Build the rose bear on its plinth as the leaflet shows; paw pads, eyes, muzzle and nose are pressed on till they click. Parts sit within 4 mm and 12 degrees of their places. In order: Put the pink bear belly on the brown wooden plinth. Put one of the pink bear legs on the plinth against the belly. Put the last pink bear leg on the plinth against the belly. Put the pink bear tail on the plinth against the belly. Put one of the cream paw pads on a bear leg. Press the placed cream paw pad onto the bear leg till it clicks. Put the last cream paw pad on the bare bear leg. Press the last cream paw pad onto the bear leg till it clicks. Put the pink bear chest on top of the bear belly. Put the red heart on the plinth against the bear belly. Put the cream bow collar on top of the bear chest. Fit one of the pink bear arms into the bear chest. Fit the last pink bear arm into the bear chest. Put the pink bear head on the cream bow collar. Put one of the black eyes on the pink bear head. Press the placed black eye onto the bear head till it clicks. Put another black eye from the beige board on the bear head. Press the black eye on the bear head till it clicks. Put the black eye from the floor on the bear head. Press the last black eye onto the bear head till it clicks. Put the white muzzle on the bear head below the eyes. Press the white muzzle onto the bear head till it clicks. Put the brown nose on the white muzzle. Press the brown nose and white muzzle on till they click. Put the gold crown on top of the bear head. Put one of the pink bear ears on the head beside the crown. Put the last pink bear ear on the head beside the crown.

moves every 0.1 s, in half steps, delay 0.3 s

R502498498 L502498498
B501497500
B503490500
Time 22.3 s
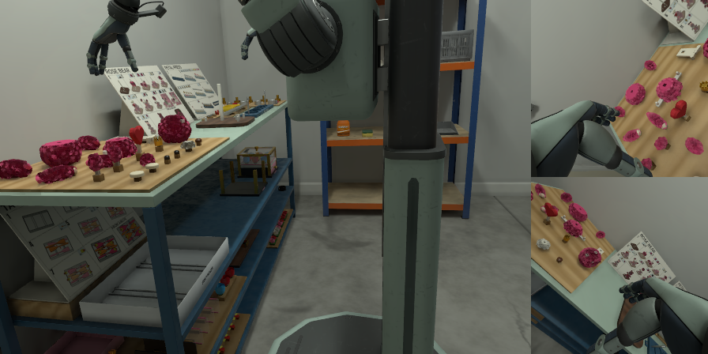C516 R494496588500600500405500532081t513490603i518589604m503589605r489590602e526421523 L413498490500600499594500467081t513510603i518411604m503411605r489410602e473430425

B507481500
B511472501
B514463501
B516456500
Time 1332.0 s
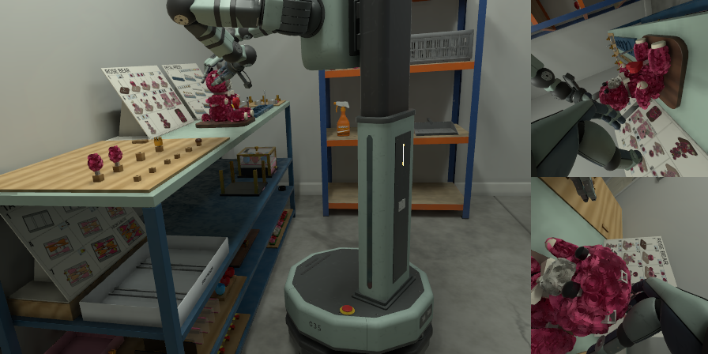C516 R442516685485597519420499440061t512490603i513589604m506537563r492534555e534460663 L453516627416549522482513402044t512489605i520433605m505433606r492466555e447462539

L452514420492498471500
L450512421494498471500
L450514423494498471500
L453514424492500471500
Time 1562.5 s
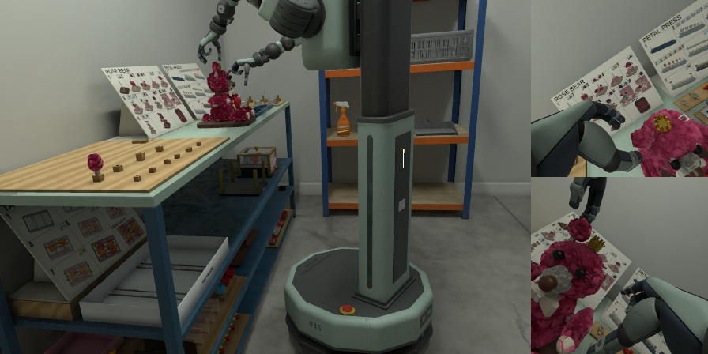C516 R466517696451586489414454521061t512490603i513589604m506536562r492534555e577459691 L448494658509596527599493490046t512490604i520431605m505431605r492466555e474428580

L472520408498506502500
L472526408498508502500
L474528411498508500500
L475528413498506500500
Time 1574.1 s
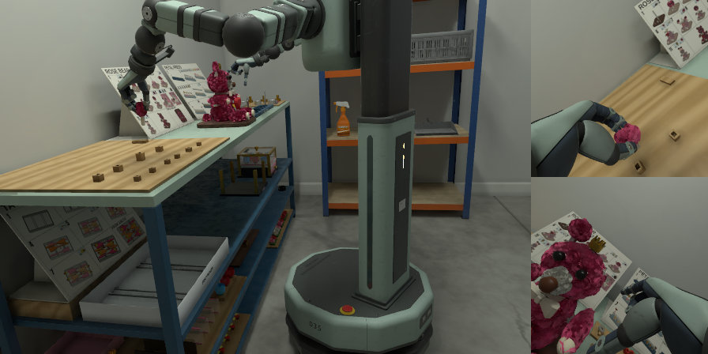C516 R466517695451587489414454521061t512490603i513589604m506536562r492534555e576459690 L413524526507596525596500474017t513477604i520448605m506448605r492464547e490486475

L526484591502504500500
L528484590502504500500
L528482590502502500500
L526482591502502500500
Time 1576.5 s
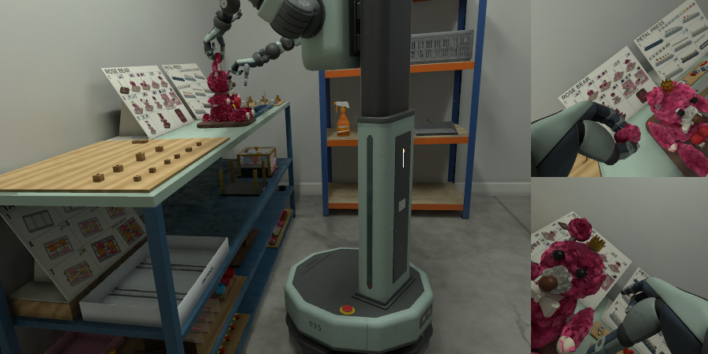C516 R466517695451586489414454521061t512490603i513589604m506536562r492534555e577459691 L457492641510596526597496475016t513477605i520448605m506448605r492464547e466424559

L518496590
L513500587
L493504579502498500500
L475506571
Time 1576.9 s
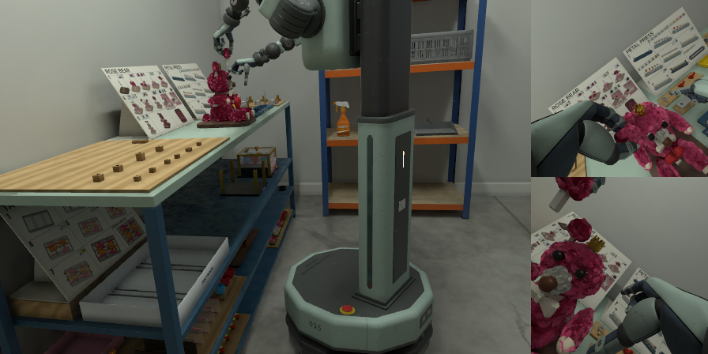C516 R466517695451586489414454521061t512490603i513589604m506536562r492534555e577459691 L463488661510596526597496476016t513477605i520448605m506448605r492464547e478422577

L465508555
L463510537
L469510519
L477510507
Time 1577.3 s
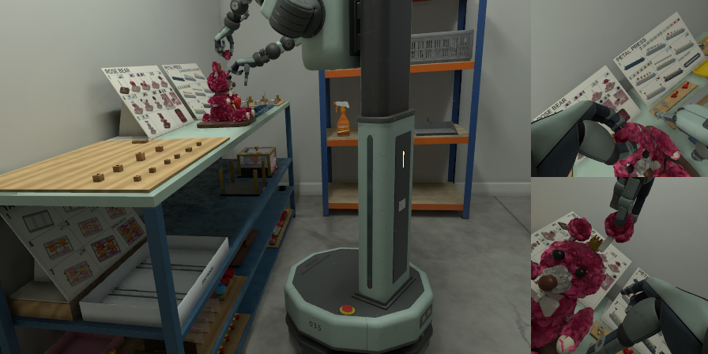C516 R466517696451586489414454521061t512490603i513589604m506536562r492534555e577459691 L461490679511596526597496477016t513477605i520448605m506448605r492464547e487429593

L486508501
L493510497
hold
hold
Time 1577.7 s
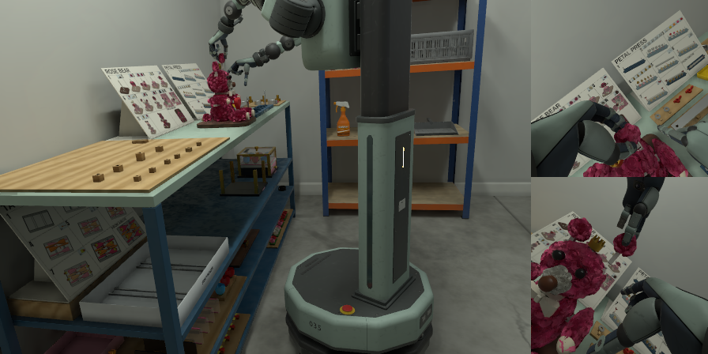C516 R466517695451586489414454521061t512490603i513589604m506536562r492534555e577459691 L454492684510596526597496477016t513477605i520448605m506448605r492464547e489436599

L501498496500500500500
hold
hold
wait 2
L499500494
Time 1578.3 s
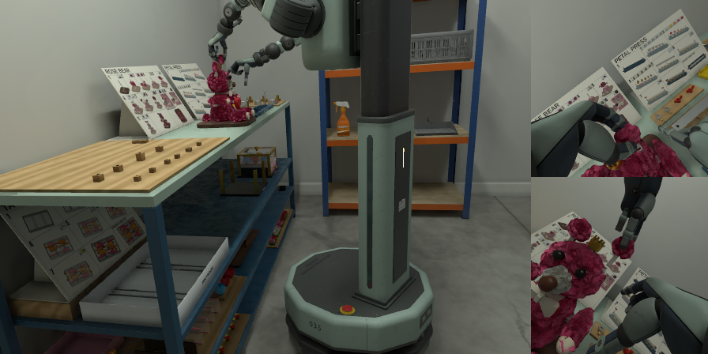C516 R466517696451586489414454521061t512490603i513589604m506536562r492534555e577459691 L454493684510596526597496477016t513477605i520448605m506448605r492464547e489437599

L498500490
hold
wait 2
L499502496
L499506494502502500500
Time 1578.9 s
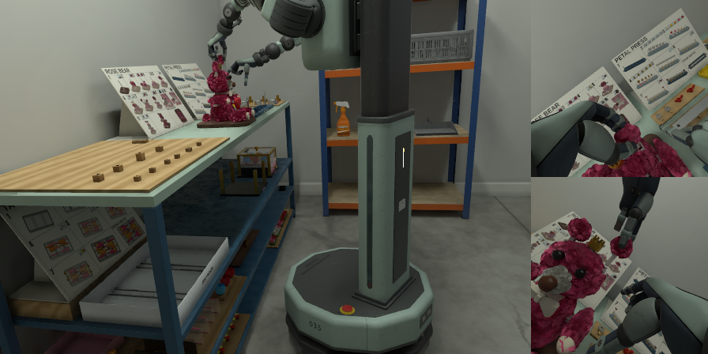C516 R466517695451586489414454521061t512490603i513589604m506536562r492534555e577459691 L453494683510596526597496477016t513477605i520448605m506448605r492464547e488437599

L497506495504502499500
L496506493504502499500
L499506494
L501504496e495514505
hold
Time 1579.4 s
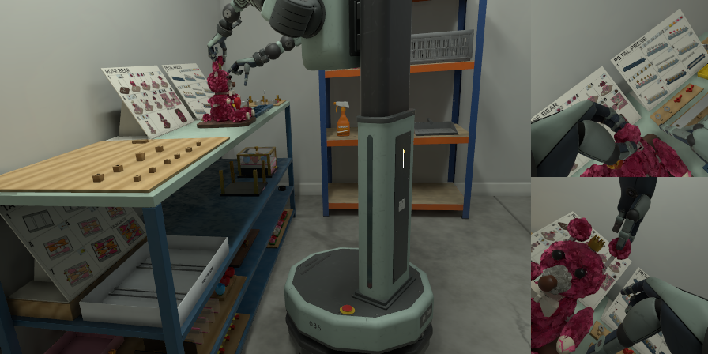C516 R466517696451586489414454521061t512490603i513589604m506536562r492534555e577459691 L453495683511596527597496476016t513477605i520448605m506448605r492464547e487437598

hold
hold
L501500496
L501502496
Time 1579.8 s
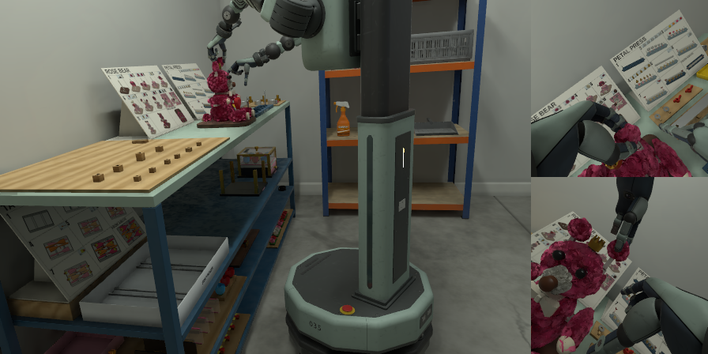C516 R466517696451586489414454521061t512490603i513589604m506536562r492534555e577459691 L453496683511595528597496475016t513477605i520448605m506448605r492464547e485438597

L501504496
L501504496
L501504496
L501504496
L501504496
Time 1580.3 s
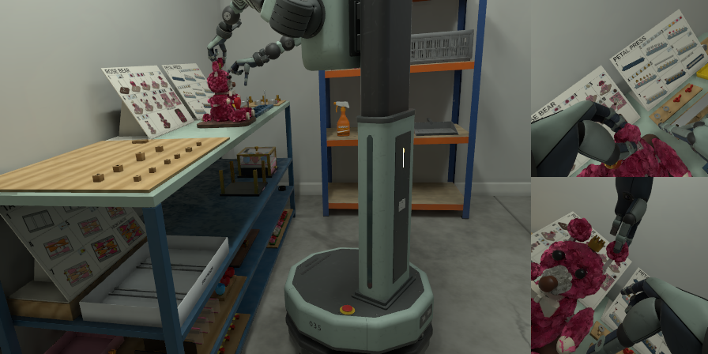C516 R466517695451586489414454521061t512490603i513589604m506536562r492534555e577459691 L453496683511595528597496475016t513477605i520448605m506448605r492464547e485438597

L499504496
Li499506498m499513493
hold
hold
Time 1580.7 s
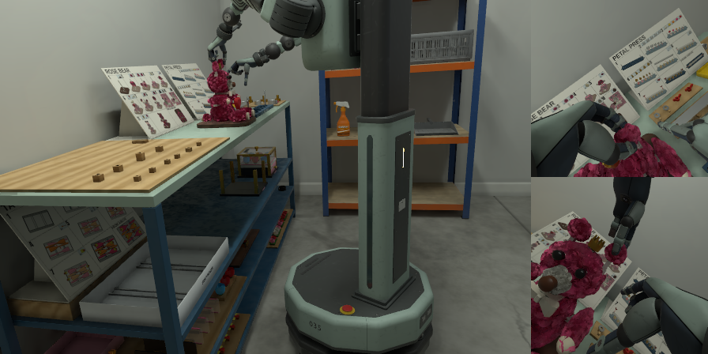C516 R466517696451586489414454521061t512490603i513589604m506536562r492534555e577459691 L453498683511595528597496475016t513477605i520448605m506448605r492464547e485438597

L501500496
L501504496
L501506496
L501506496
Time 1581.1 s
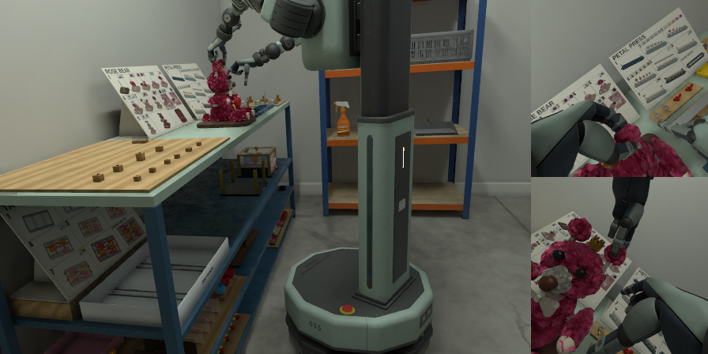C516 R466517696451586489414454521061t512490603i513589604m506536562r492534555e577459691 L453498683511595528597496475016t513477605i520448605m506449605r492464547e485439597

L501506496
L501504496
hold
L499502496
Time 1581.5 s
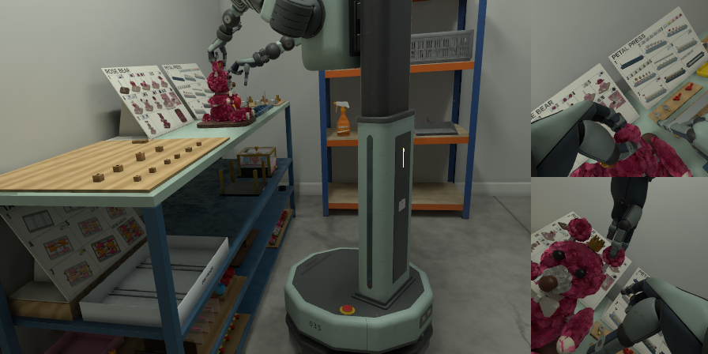C516 R466517696451586489414454521061t512490603i513589604m506536562r492534555e577459691 L453499683511595528597496475016t513477605i520448605m506449605r492464547e484439597

hold
hold
L501500496t501485496i500504499m499510496
L501498496t500495499i500501500m500503499
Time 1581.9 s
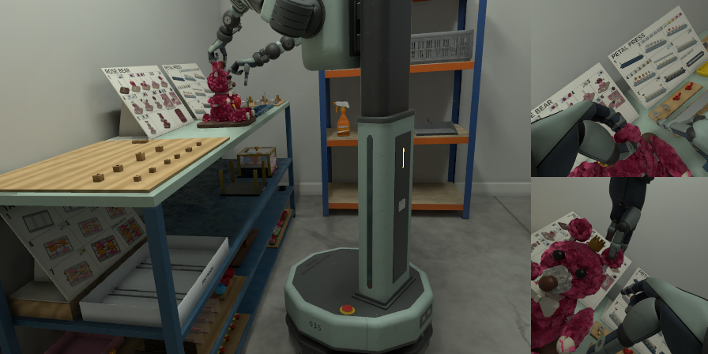C516 R466517695451586489414454521061t512490603i513589604m506536562r492534555e577459691 L453500683511595528597496475016t513477605i520448605m506449605r492464547e484439597

L501496496t500501500i500499500m500499500
hold
Li500499500m500499500
Lt500501500i500499500
L501496496t500503500i500497500m500497500
Lt500506499i500493500m500491499r500501502
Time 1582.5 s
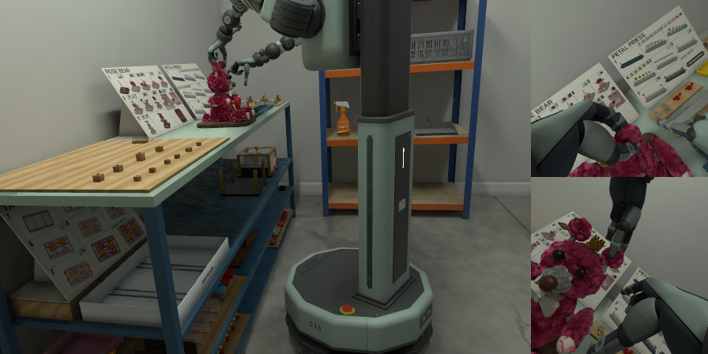C516 R466517696451586489414454521061t512490603i513589604m506536562r492534555e577459691 L453500683511595528597496475020t513479605i520447605m506447605r492464547e484439597

L501496496t500508499i500490500m500488499r500502505
L501496496t500509499i500488500m500488500r500502506
L501492496t500506500m499492501r500501505
L501488496r500500504
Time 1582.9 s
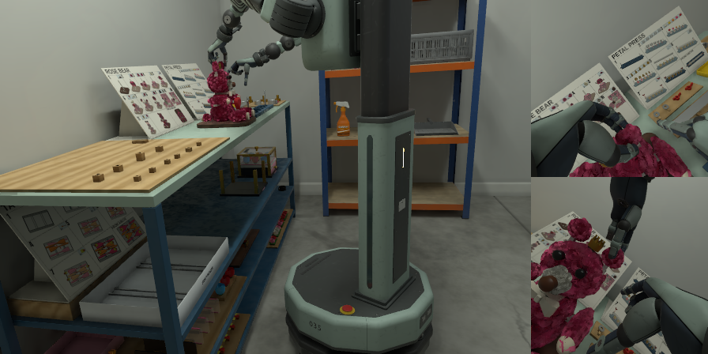C516 R466517695451586489414454521061t512490603i513589604m506536562r492534555e577459691 L453499683511595528597496475025t513482605i520444605m506444605r492464547e484439597

L501484496
L501478496r500500502
L501472496
L501470496
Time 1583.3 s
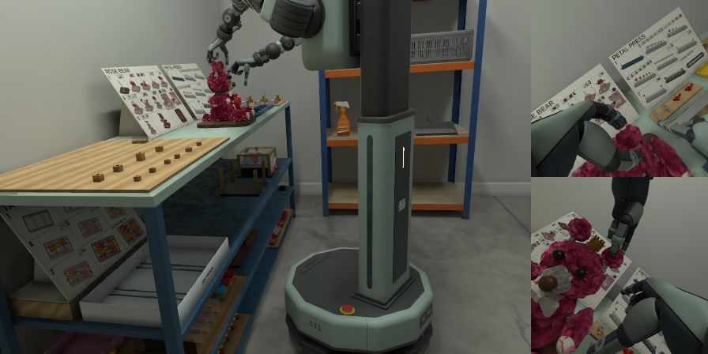C516 R466517696451586489414454521061t512490603i513589604m506536562r492534555e577459691 L453498683511595528597496475045t513490604i520432605m505432605r492466554e485438597

L501470494
L502470491
L506474489
L508480488
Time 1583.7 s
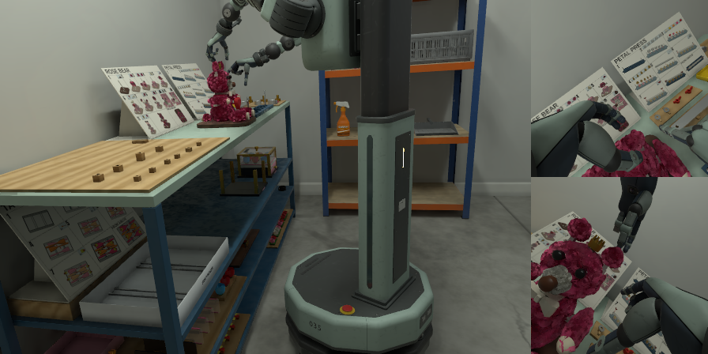C516 R466517696451586489414454521061t512490603i513589604m506536562r492534555e577459691 L453493683511595528597496475046t513490604i520432605m505432606r492466555e486436597

L506488490
L503496495
hold
hold
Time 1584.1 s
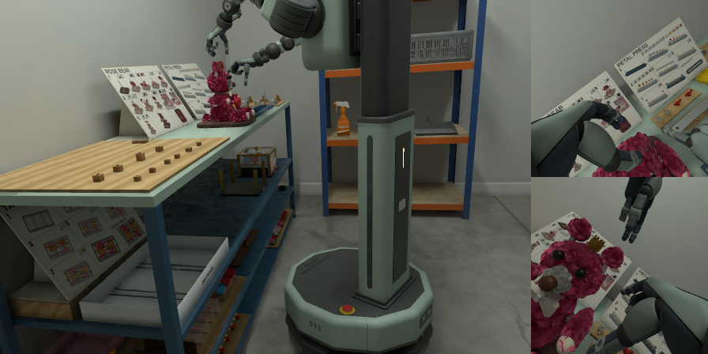C516 R466517696451586489414454521061t512490603i513589604m506536562r492534555e577459691 L454487682511595528597496475046t513490604i520432605m505432606r492466555e487433596

R506496499 L509498486500502500500t500501500i500498500m500498500
R513494501 L517496476t500504500i500495500m500495500
R521492504 L523492464500502500500t500508500i500491500m500492500
R526490505 L531492456500504500500t500510500i500489500m500490500
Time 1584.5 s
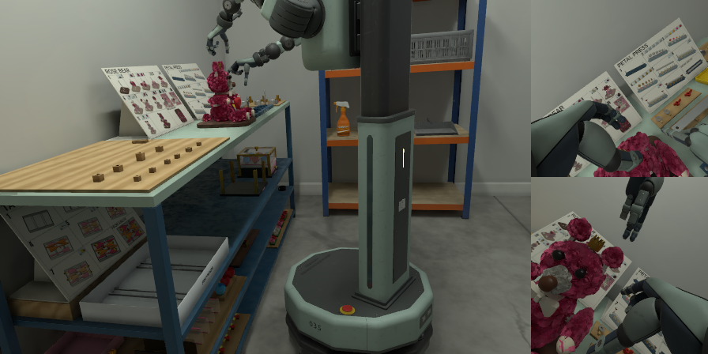C516 R466517696451586489414454521061t512490603i513589604m506536562r492534555e577459691 L454487682511595528597496475046t513490604i520432605m505432606r492466555e487433595

R533488509 L539492442500504500500t500512500i499491501m500489500
R538486514 L544492429500506500500t500512500i500489500m500488500
R542484515 L544490423500506500500t500510498i500492499m500490499
R543484517 L542492419500506500500t500506499i500494499
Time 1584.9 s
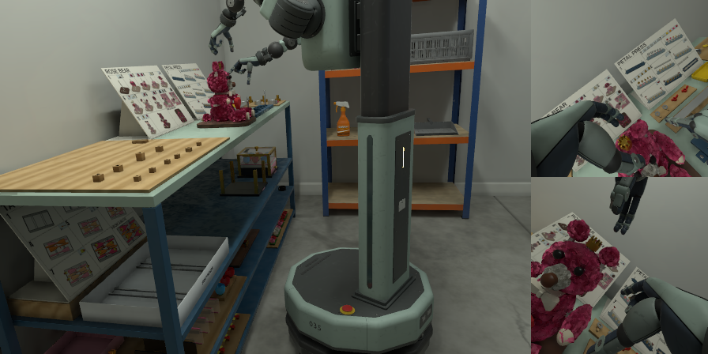C516 R470515697451586489414454521061t512490603i513589604m506536562r492534555e581458691 L460486675512595528596496473061t513497604i520424605m505424606r492466555e484427589

R543484517 L539496418500506498500e473484442
R543482517 L535498417500506498500m500499500e475486442
R543484517 L531498415498506500500e492474436
R540484516 L526500414498506500500e498474435
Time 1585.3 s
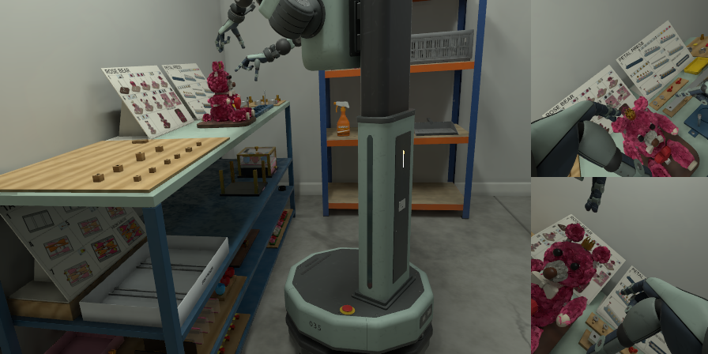C516 R479513701451586489414454521061t512490603i513589604m506536562r492534555e590456692 L470484659512595528595497469081t513509603i520413605m505412605r492466555e479420575

R536488513 L526500423
R526490509 L523502436500504498500
R518494506 L516502451
R511496504 L510500463
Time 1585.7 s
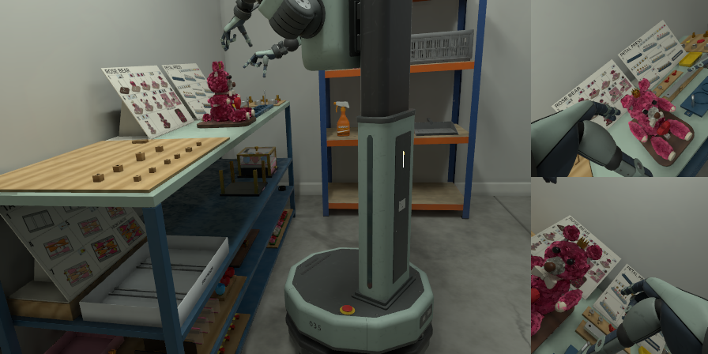C516 R488509706451586489414454521061t512490603i513589604m506536562r492534555e599455691 L477484641513595527594497465081t513511603i520411604m505411605r492466555e476415560

R508496500 L510500471498502500500
R508496498 L507500478
L503498487500502500500
R502498498
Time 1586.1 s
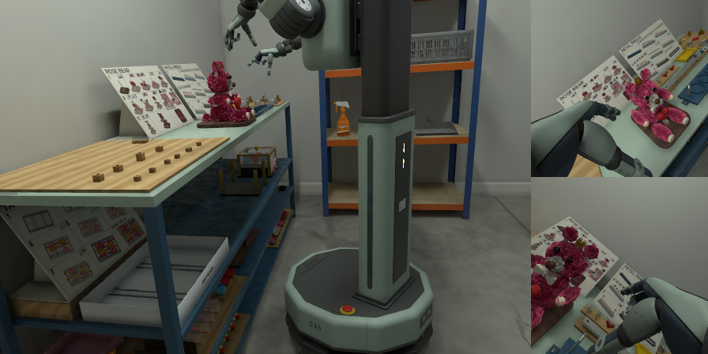C516 R493508708451586489414454521061t512490603i513589604m506536562r492534555e603455691 L481484630515595527593496463081t513511603i520411604m505411605r492466555e475413551

hold
hold
L502500498
hold
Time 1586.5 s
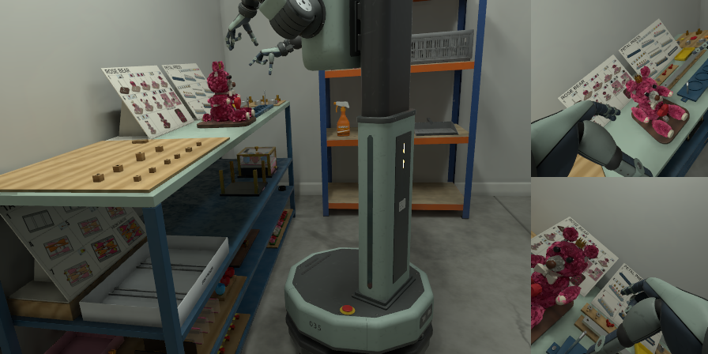C516 R494508708451586489414454521061t512490603i513589604m506536562r492534555e604455691 L482484627515595526592496462081t513511603i520411604m505411605r492466555e475413549

R501496496
R499496494
hold
hold
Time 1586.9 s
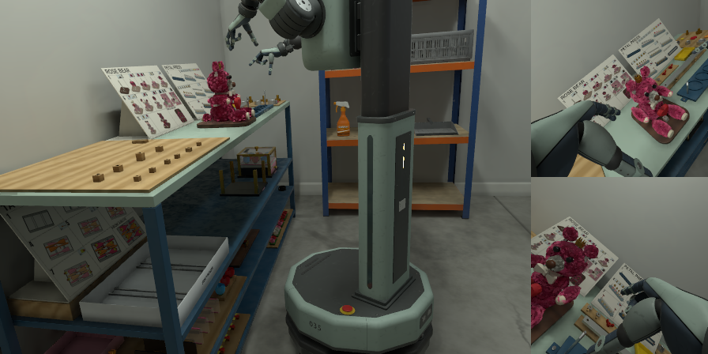C516 R494508708451586489414454521061t512490603i513589604m506536562r492534555e604455691 L482484627515595526592496462081t513511603i520411604m505411605r492466555e475413549

hold
hold
hold
hold
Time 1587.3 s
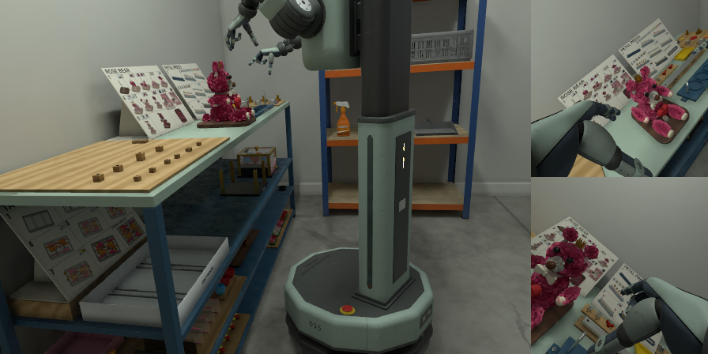C516 R494507707451586489414454521061t512490603i513589604m506536562r492534555e604455691 L482484627515595526592496462081t513511603i520411604m505411605r492466555e475413549

hold
hold
hold
hold
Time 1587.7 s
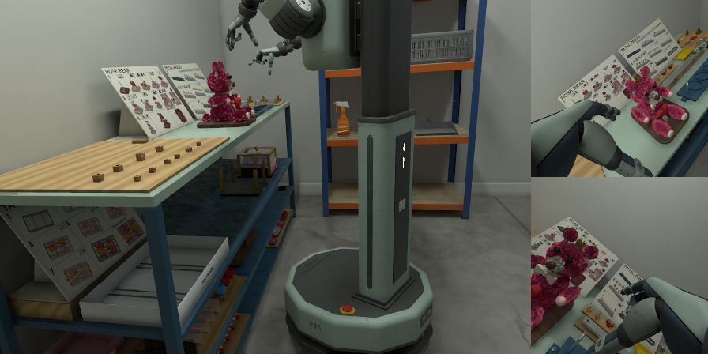C516 R494508707451586489414454521061t512490603i513589604m506536562r492534555e604455691 L482484627515595526592496462081t513511603i520411604m505411605r492466555e475413549

hold
hold
hold
hold
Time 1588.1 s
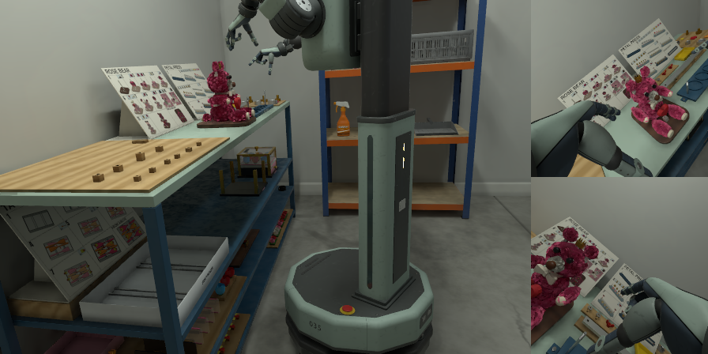C516 R494508707451586489414454521061t512490603i513589604m506536562r492534555e604455691 L482484627515595526592496462081t513511603i520411604m505411605r492466555e475413549

done
